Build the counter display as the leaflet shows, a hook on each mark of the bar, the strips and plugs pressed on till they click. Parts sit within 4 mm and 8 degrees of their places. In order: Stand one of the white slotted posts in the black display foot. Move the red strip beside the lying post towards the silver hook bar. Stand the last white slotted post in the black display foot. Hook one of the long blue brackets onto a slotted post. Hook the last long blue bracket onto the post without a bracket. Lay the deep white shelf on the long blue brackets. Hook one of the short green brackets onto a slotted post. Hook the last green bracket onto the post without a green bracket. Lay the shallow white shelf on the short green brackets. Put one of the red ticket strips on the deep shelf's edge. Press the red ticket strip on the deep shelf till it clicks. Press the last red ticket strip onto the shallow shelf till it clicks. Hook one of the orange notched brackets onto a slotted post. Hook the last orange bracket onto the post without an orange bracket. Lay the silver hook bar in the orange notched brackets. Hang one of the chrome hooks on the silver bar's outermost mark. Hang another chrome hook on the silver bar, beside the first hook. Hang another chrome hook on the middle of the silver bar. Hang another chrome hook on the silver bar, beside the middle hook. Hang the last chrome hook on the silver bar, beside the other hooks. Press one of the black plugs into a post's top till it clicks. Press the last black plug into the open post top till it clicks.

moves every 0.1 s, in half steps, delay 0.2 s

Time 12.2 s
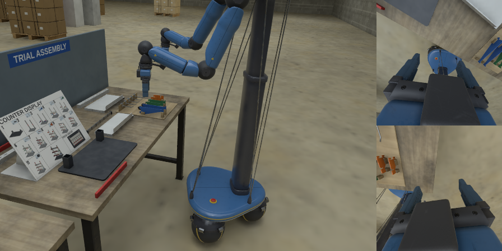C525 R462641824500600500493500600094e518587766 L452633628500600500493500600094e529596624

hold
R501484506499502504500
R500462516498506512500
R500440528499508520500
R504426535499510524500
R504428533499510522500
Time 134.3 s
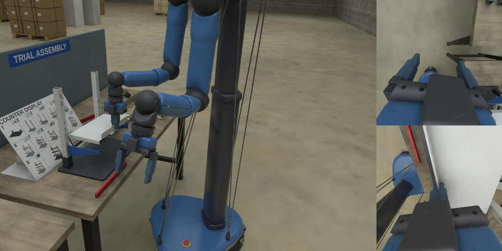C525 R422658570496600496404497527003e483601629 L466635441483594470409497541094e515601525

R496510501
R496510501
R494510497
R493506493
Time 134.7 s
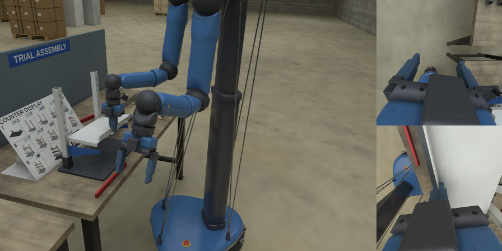C525 R420661570496600495404498526003e481600627 L467635441483594470409497541094e515601525

R491500491502500502500
R491498489
R492498487502500502500
R490502487504500502500
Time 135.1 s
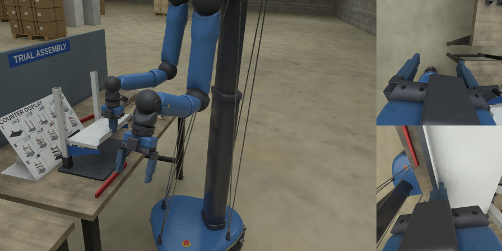C525 R420663569497600497403498526003e480600626 L467635441483594470409497541094e515601525

R489506489506500503500
R491508491504500502500
R491510491
R493512495
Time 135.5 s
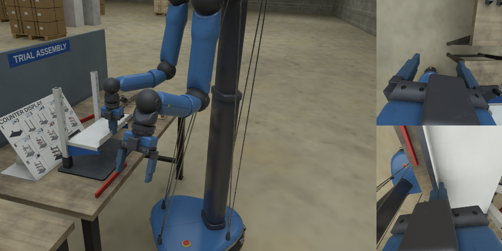C525 R420664569498600501404498526003e478599625 L467635441483594469409497541094e515601525

R493508495
R495510495
hold
hold
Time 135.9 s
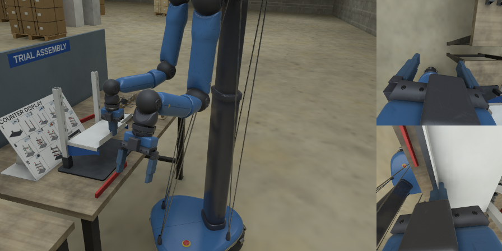C525 R420665568498600501404498527003e478599624 L467635441483594470409497541094e515601525

R497498496
R499484496
R499474496
R502466496
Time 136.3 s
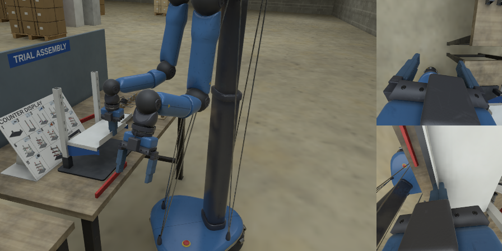C525 R420665568498600501404498527003e478599624 L467635441483594470409497541094e515601525

R506464501497500506500
R513468510498500504500
R514470514496500503500
R514476516493500505500
